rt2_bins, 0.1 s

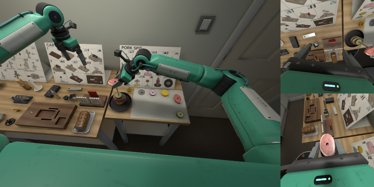R 519 176 214, -1 70 -71, 100 1 0, 51. L 600 404 282, 0 0 -100, -33 -94 0, 110. Base. Head 5 52. Camera 132 9 621, 62 5 -79, 8 -100 0

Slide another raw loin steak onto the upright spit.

0 128 129 128 128 128 128 149 128 128 128 128 128 128 0 128 128 128 128 128
